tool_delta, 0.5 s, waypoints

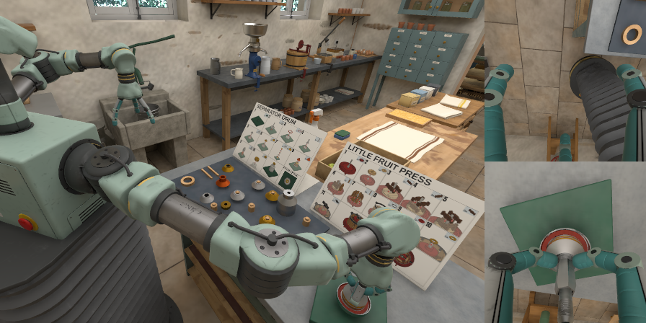R 319 611 337, 0 100 0, 36 0 -93, 22, tips 0 -19 132, 16 10 132, -16 10 132. L -432 424 950, 0 100 0, 96 0 -28, 142, tips 0 82 147, 71 -41 147, -71 -41 147. Base. Camera 1550, 2 55 83, 100 -4 0

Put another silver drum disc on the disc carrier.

R501500491500500500505t500497500i503502500m497502500 L500500500500500500500 B500500500
